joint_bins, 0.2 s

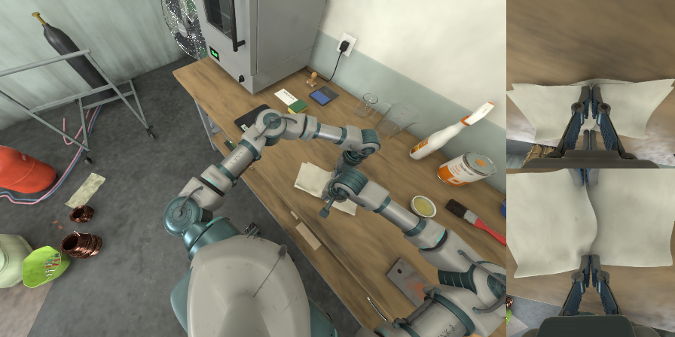R joints 98 26 -92 114 -96 86 -100, 438 -36 925, 15 3 -99, 15 -99 -1, 2. L joints 103 6 -103 67 -74 84 67, 554 -17 923, -7 -1 -100, 14 -99 0, 3. Torso joints 304. Base. Camera 84 42 1588, 34 31 -89, 66 -75 0

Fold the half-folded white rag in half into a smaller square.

136 133 136 129 139 135 124 0 135 123 133 122 133 136 128 12 128 128 128 128
